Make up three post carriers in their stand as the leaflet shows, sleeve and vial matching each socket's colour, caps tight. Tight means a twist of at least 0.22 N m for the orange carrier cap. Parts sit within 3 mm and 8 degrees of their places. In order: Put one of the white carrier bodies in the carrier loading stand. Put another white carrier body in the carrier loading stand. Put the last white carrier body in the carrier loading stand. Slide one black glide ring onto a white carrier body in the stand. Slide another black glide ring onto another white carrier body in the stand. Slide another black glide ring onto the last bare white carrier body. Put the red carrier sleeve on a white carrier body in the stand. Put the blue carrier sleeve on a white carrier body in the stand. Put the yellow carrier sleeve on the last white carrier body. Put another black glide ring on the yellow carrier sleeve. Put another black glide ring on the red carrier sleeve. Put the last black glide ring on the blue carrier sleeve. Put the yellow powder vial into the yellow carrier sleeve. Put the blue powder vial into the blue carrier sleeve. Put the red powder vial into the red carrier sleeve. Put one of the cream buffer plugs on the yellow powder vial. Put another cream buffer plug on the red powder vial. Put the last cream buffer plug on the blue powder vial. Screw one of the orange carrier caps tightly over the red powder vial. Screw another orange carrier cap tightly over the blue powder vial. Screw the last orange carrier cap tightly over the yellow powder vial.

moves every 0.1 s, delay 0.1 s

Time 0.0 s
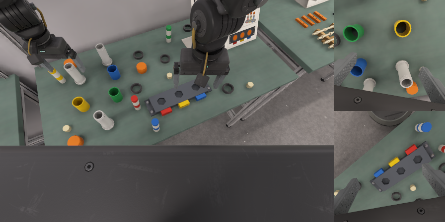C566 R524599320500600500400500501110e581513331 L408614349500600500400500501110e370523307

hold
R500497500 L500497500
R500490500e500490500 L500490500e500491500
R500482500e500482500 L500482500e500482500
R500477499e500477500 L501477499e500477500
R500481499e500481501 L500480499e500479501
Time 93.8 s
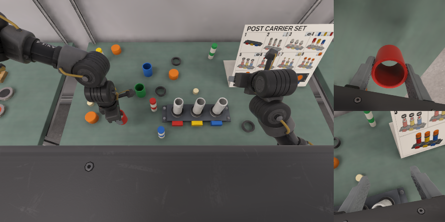C566 R576626345506578562600500491072e610628262 L449658317500600500526500403051e397559328

B537500499
L500498496 B520500500
hold
hold
hold
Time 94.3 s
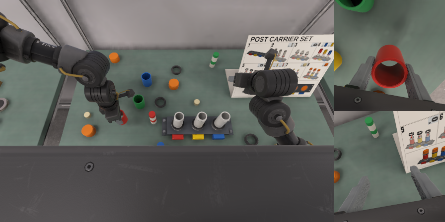C566 R576626346506578563600500491072e610628264 L449658318500600500526500403051e397559329

hold
hold
L504489502
L510477499
L523467497
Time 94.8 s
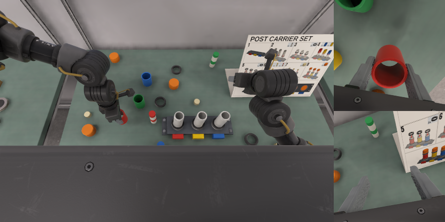C566 R576626346506578562600500491072e610628263 L451653318500600500525500403051e399556330

L535466497
L546468498
L552473499
L554477499e557480512
L555478498e560473508
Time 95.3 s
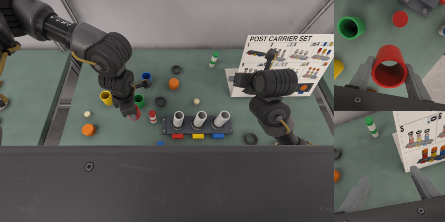C566 R576626346506578563600500491072e610628264 L472639317500600500526500403051e422545337

L555479496e561469503
L555479496e557473499
L556481497e553481496
L555484498e548488494
L553490498e547494492
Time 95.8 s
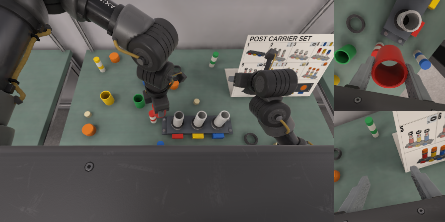C566 R576626346506578563600500491072e610628264 L500629316499600500526500403051e450533337

L546499498e541502492
L532510499e530510494
L518516499
L506513500
hold
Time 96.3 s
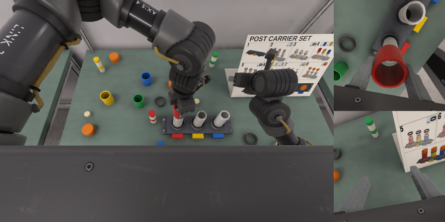C566 R576626346506578563600500491072e610628264 L514633315499600500526500403051e463537334

hold
hold
hold
hold
hold
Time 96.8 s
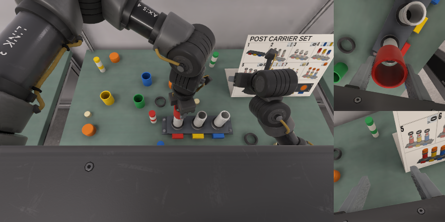C566 R576626346506578563600500491072e610628264 L515633315500600500526500403051e464537334

L498500500
hold
hold
L500500499499500500500
hold
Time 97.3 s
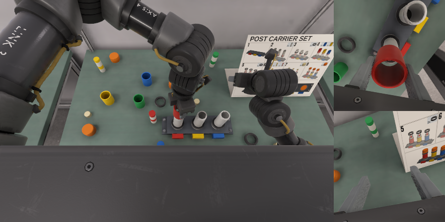C566 R576626346506578563600500491072e610628264 L514633315500600500526500403051e463537334

hold
L499501499
L499504497
L500506497
L500508499
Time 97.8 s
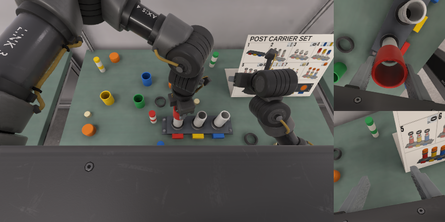C566 R576626346506578563600500491072e610628264 L514635314500600499526499403051e464538334

L500513500
L500520500
L500528500
L499534500
L500535500
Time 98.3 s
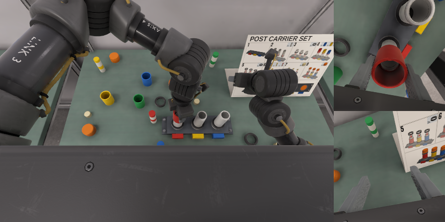C566 R576626346506578563600500491072e610628264 L514646314500600499525499403051e465547334

L500532500
L499524500
L499518499501500499514
L500510500
L500504500500500500500
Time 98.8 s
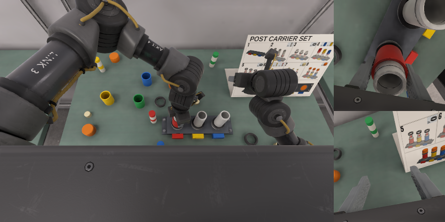C566 R576626346506578563600500491072e610628264 L514657314500600500525500403065e466556333

hold
hold
hold
hold
L500488500
R498500500 L500475500
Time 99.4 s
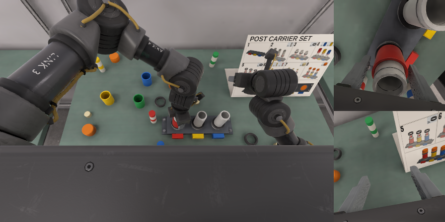C566 R576626346506578563600500491072e610628264 L514656314500600500525500403065e466556333

R488502503500498500500 L499460500
R476505508500497500500 L497454500500500499500
R462508513500495500500 L487458505501501498500e481464505
R453510516500493500506 L474469510501501497513
R447510518500492500500 L460485516500502496500
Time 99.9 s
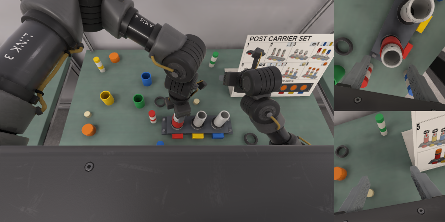C565 R562629351502578563600500497072e603629270 L509637316502600501525500403065e457540336

R444511519499492500500 L451495520500503495500
R443511519499492500500 L446503521501503494500
R443512518500492500500 L446507521501502494500
R443512518500491500500 L447509520501502495500
R444511518500492501500 L448510520501503495500e430508489
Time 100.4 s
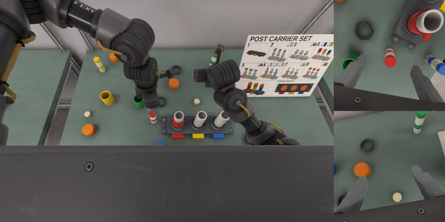C566 R535635360494578562599499510078e588630281 L485638326512599502520499402078e424541337

R444511518500492501500e454504510 L447510521501503495500e430506484
R445511518500492500500e455501507 L447509521501502495500
R444511518500491500500e457498507 L448509520501502495500
R445512517500492501500 L448510520501503494500
R445512518500492501500 L448510520501503494500
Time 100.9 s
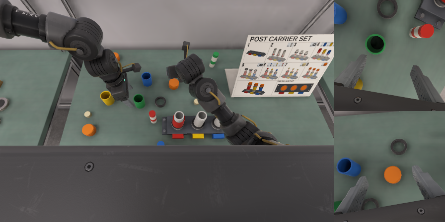C566 R508641369486579560597499524078e566630287 L459643337521598503516499401078e391545327

R445512518500492501500e466488518 L448509520501503495500
R445514518500492500500 L448512520501502495500
R447518517500492500500 L450515520501502495500
R454523515500492501500 L456520518501502495500
R463526512500493501500e479487512 L464523514501502495500
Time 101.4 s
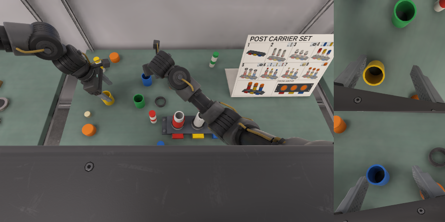C566 R481649378478579557593499537078e551623297 L434650347530595503511499401078e372550313

R476526507500494501500 L477525509501502496500
R488522504500496500500 L488522505
R497514501 L497514502
R500505501500499501500
hold
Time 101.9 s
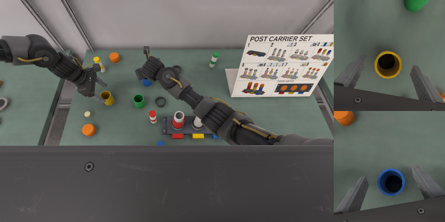C566 R474658380474579556591500542078e547620299 L427659349534594503509500400078e370555311

hold
hold
R500505499
R501510498
R501516498
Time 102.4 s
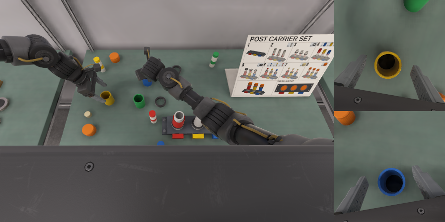C566 R474660380474579556591500542078e547621298 L427658349534594503510500400078e370555311

R501518499
R500518499
R500514499500500499460
R500509500500500499460
R500503500500500500460
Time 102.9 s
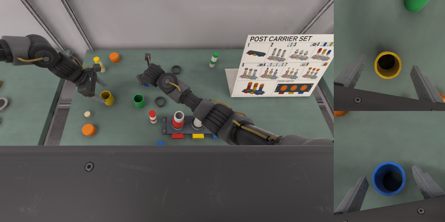C566 R474667380474579556591499542077e547621298 L427658349534594503510500400078e370555311

R500501500500500501460
R500500499500500500460
R501500500500500500490
R501500500500500500490
R500500500500500500490
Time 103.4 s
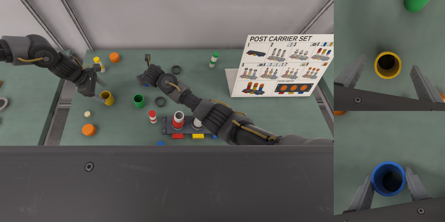C566 R474668380474579556591500542051e547621298 L427658349534594503510500400078e370555311

hold
R500500500
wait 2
R502489500500498500500
R507478501500496500500
R520470505500493500500e513506496
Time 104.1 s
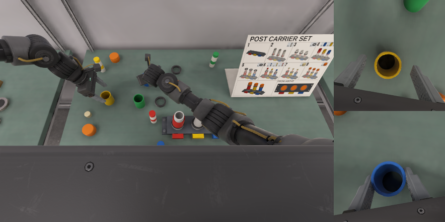C566 R475665380473579555590500544051e549621298 L427658349534594503510500400078e370555311

R533471507500491500500e519507497
R544476509500489500500e523506498
R551479510500489500500
R554484510500489501500
R554487508500489500500
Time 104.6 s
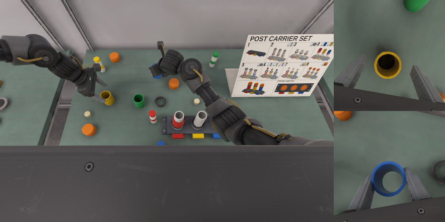C566 R494652384465579551582499558051e558624297 L427658349534594503510500400078e370555311

R554489505499489500500
R555488503499488500500e513491513
R555489499499487500500e525487517
R554487495500487500500e555481521
R554487488500487500500e585474519
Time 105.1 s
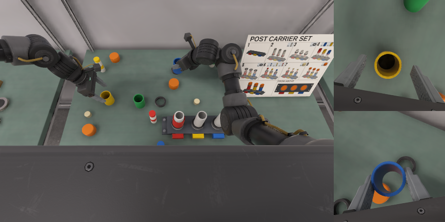C566 R520647385455578543568499573051e571620303 L427658349534594503510500400078e370555311

R553487480499486500500e595469511
R549488470498484500500e587468500
R543487463498484501500e574471491
R536487456499485501500e566474483
R531487451499486501500e562474478
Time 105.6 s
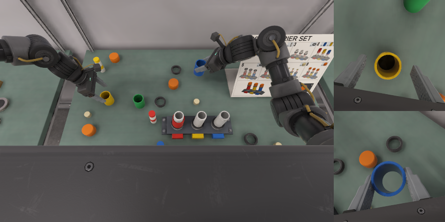C566 R544640372447579531549499587051e611606301 L427658349534594503510500400078e369555311

R525488447499486500500e557472476
R522489445499487500500e554468474
R517489443499487501500e551465472
R514490442498488501500e546464471
R511490441499488501500e537471470
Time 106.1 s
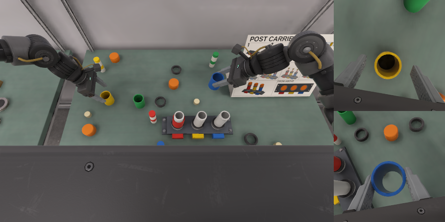C566 R555634346442579519529499596051e637591288 L427658349534594503510500400078e370555311

R510490441499489501500
R508492445499490501500
R507495451499491501500
R505499461499492501500
R503503472499494501500
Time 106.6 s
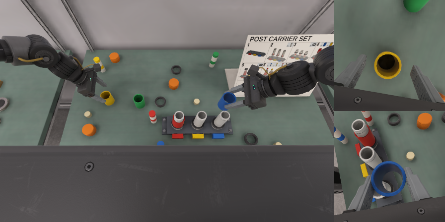C566 R560631320439579509513499599051e648582274 L427658349534594503510500400078e370555311

R501503485
hold
hold
hold
R500503500 L500505500500500499500
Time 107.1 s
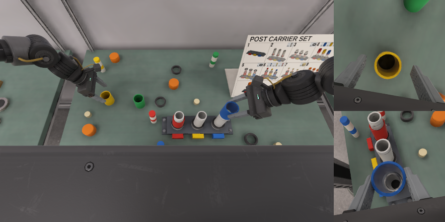C566 R560631315438578506509500600051e650581272 L427658349534594503510500400078e370555311

R500506500 L500510500
R500507500 L499517500
R500508500 L499520500
R500513500 L500519500
R500520500 L500515500501500500460
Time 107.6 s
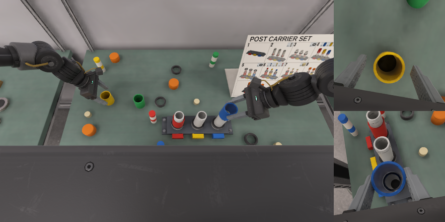C566 R560636315438578506509500600051e649583271 L427666349535594503510499400078e372560311

R500528500 L500508500501500500460
R500534499 L500504500500500500460
R500536499 Le503497504
R500533499
R500525500
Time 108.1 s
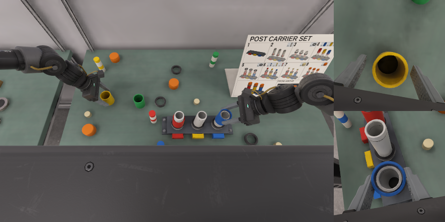C566 R560651315438578505509500600051e646591268 L427668350535594503509500400066e373560313

R500517500500500500514 L500500499500500500460
R500509500 L499500499500500500460
R500504500 L499500499500500500490
R500501500 L499500500500500500490
L500500500500500500490
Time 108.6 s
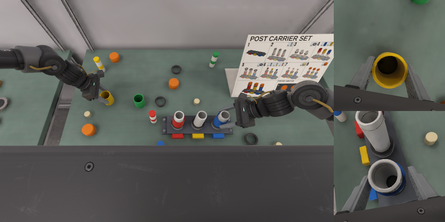C566 R560656315438578505509500600065e645593267 L427668350535594503509500400051e372560312

hold
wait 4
R500488500 L501488499
R500474500 L503475499500499500500
R500459500 L511462497500497500500
R499453502500501500500 L521457494500496500500
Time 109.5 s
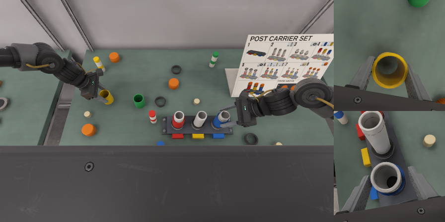C566 R560649315438578506509500600065e647589268 L428662349535594504510500401051e370556311

R493459513500503500500 L533457490500496500500
R486473526500505500520 L541463488500496500500
R479489540500507500500 L548471486499496500500
R475501549499508500500 L551477486499496500500
R472509552499508500500 L553482485500496500500e532490526
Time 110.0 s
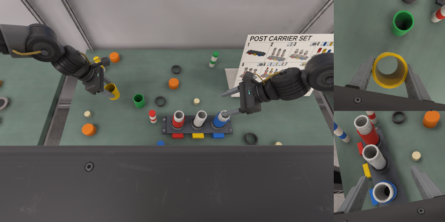C565 R554635326439578511517500599085e641590283 L446644344534594506518500402051e375548317

R471513552500508500500 L554484484500496500500e536491528
R472515551501508499500 L555485483500496500500e542493529
R473515550501509499500 L555487482500496500500e547494528
R473515551501509499500 L555488483500496500500e552494527
R473516551501509500500 L555488483500496500500
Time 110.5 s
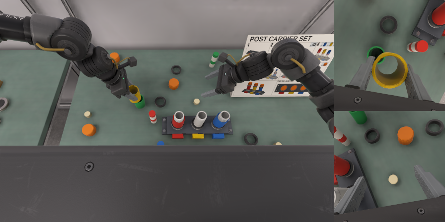C566 R540642352441579518530501595085e622598300 L473637335533594509525500403051e397544330

R473516552501509500500 L556487483500496500500
R473516551500509499500 L555487483500496500500
R474515551500508499500 L555488483500496500500
R473516550501508499500 L554488483500496500500e566489509
R474518550501509500500 L554488483500496499500e564488504
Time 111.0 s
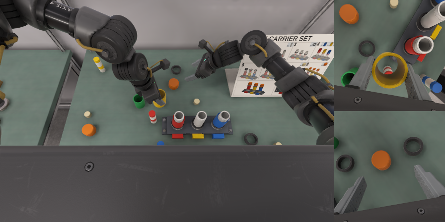C566 R527650378444579526543501590085e601598314 L501631327532594511532500405051e428540338

R475522548501509500500 L555488483500496499500e564487499
R478527543501509499500 L556490482500496500500
R482528536501508499500 L555492483500496500500
R489528524501506499500 L551499484500496500500
R495525513501505499500 L544507486500496500500
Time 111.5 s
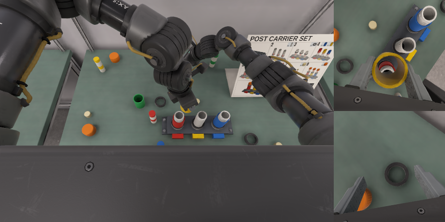C566 R515661398448579533555501584085e579596323 L528626318531594513538500408051e459537335

R499515505 L530515490
R501507501 L516518494501498499500
L506513498
R500501500
L499500500500500500500
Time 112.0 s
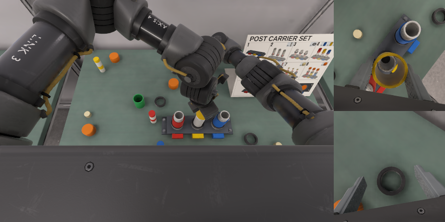C566 R515666401450579535557500582085e576597323 L539632315531594515542500409051e469542333

hold
hold
hold
L500503500
L500506500
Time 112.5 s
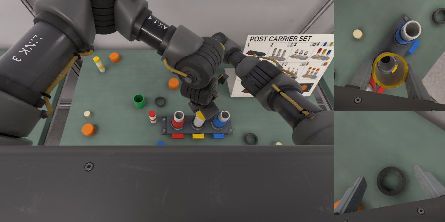C566 R515667401450579535557500582085e577597323 L539632315531594515542500409051e469542333

L500507500
L500508500
L500513500
L500520499
L499528499
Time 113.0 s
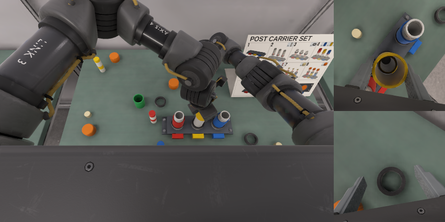C566 R515667401450579535557500582085e577597323 L539637315531594515542500409051e469547333

L499534500
L500535500
L500532500e496535497
L500525500e495531497
L499518499500500500514
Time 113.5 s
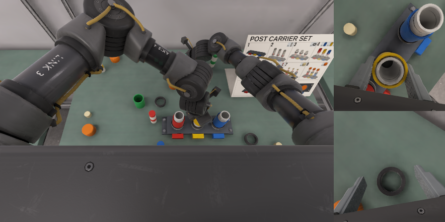C566 R515667401450579535557500582085e577597323 L539653315531594515542500409051e468563331

L499509500
L499504500
L500501500
hold
hold
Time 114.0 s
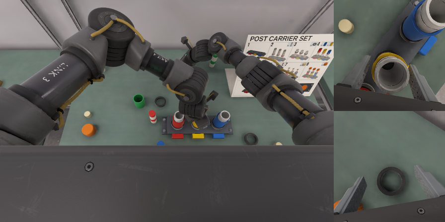C566 R515666401450579535557500582085e577597323 L539657315531594515542500409065e468565331

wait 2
R499505499500500501500
R498510499
R499515499
R499516500
R500515499
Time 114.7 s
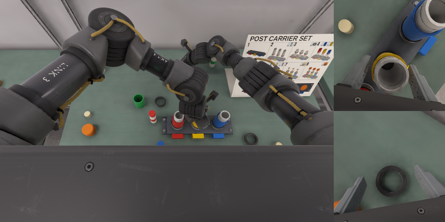C566 R514671401449579535557500582085e574598322 L539657315531594515542500409065e468565331

R500511499500500500460
R500507500500500500460
R500504500500500500460
R499501500501500500460
R500500500500500500460
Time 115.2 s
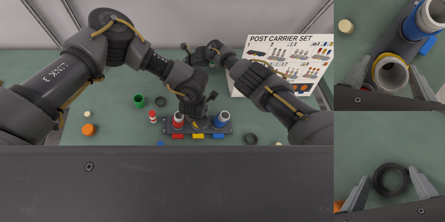C566 R514675401449579535557500582057e572598322 L539657315531594515542500409065e468565331

R500500500500500500460
R500500500500500500490
R500500500500500500490
R500500500500500500490
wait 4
R500489498500499500500 L500488500
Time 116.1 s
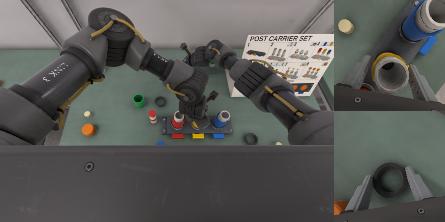C566 R514675401449579535557500582056e571598322 L539657315531594515542500409065e468565331

R501476496500498500500 L500474500
R503463490500496500500 L500459500500499501500
R505458482500494500500 L497453501499498501500
R507459471500492500500e537501491 L488459508498497503500
R509462462500491500500 L476473517498495505520
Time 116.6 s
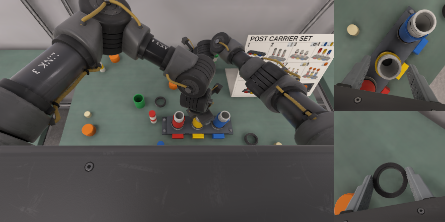C566 R516660396448579533552500585056e586598320 L538641315530594514543500410065e466551333

R510468455499491500500 L463490526497493506500
R512472452499491500500 L455503532496492507500
R512477450499492501500 L451512535495492507500
R513480449499492501500 L452516534495492507500
R514483447499491500500 L453521532495492507500
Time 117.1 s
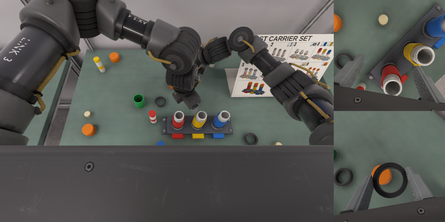C566 R521646373443578525540499592056e605599311 L519639330518598511554500416085e450549337

R514484446499491500500e534493484 L455525531495492507500
R514484445499491500500e534490484 L457531530495491507500
R514485445499491500500e535485484 L462537526495491507500
R514486446499491500500e533483485 L471541519496492506500
R514486445499491500500e531485484 L479542513496493505500
